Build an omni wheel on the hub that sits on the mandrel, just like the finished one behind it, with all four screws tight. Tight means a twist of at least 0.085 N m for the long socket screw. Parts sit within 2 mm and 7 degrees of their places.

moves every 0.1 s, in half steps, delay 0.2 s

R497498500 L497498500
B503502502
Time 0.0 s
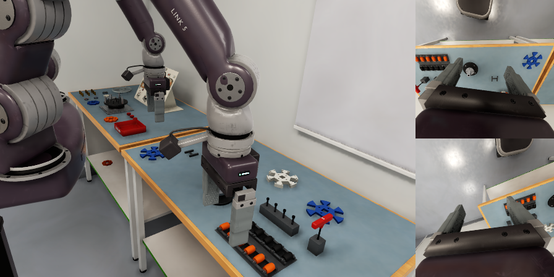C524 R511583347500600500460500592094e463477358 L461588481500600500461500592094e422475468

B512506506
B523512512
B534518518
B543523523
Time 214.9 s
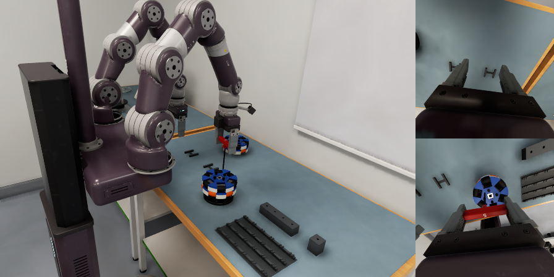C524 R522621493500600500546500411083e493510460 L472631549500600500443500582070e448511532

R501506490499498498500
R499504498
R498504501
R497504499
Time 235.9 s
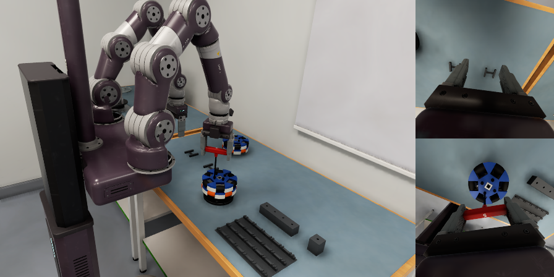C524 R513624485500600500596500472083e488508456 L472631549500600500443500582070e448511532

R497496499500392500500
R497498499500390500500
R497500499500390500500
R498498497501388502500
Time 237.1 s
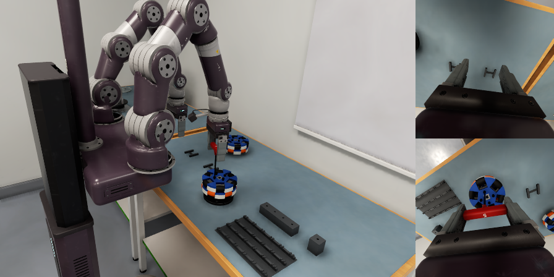C524 R513623484500600500448500586083e488508455 L472631549500600500443500582070e448511532

R501498497500386500500
R501498497500388500500
R499498498500388500500
R499498498500388500500
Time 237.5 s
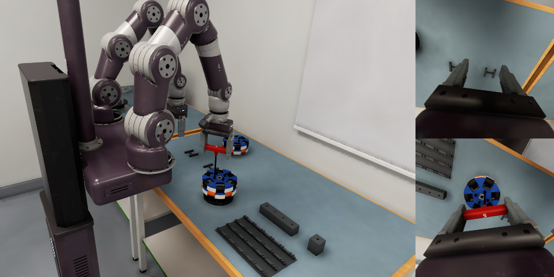C524 R513623484500600500402500518083e488508455 L472631548500600500443500582070e448511532

R499498498500388500500
R499498498500388500500
R499498498500388500500
R500498500500388500500
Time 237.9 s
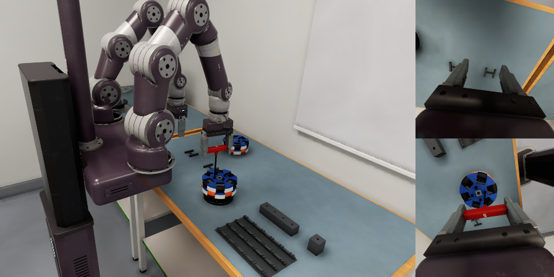C524 R513623484500600500421500439083e488508455 L472631548500600500443500582070e448511532

R500498500501388502500
R499498498501386502500
R499500498502384499500
R499502498502392499500
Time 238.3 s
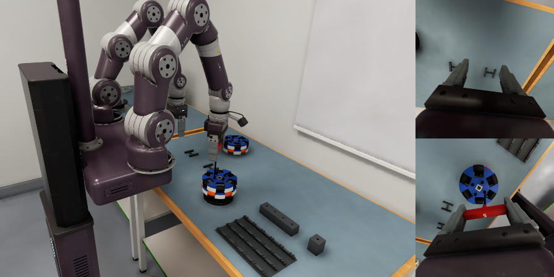C524 R513623484500600500492500400083e488508455 L472631548500600500443500582070e448511532

R497504499500440500500
R497506499500492500500
R499506498500512500500
R499504498500518500500
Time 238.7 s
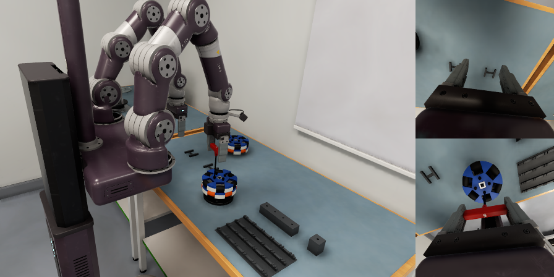C524 R513624484500600500538500407083e488508456 L472631548500600500443500582070e448511532

R499502498500556500500
R499500498500596500500
R498498497500616500500
R498498497500618500500
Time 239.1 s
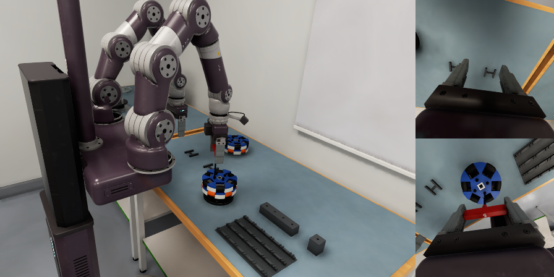C524 R513625484500600500498500400083e489509456 L472631548500600500443500582070e448511532

R497498499498618501500
R497498499498620501500
R497498499500618500500
R497498499500618500500
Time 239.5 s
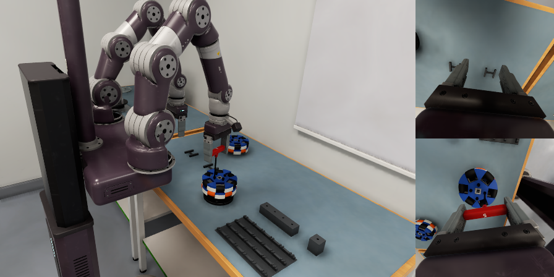C524 R513625484500600500415500448083e489509456 L472631549500600500443500582070e448511532

R497498499500620500500
R497498499500620500500
R497498499500620500500
R497498499500620500500
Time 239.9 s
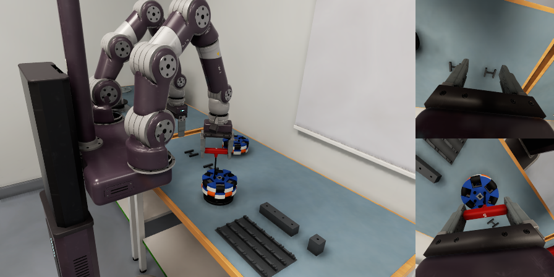C524 R513625484500600500402500522083e489509456 L472631548500600500443500582070e448511532

R497498499500618500500
R498498501500618500500
R500498500500620500500
R500498500502620499500
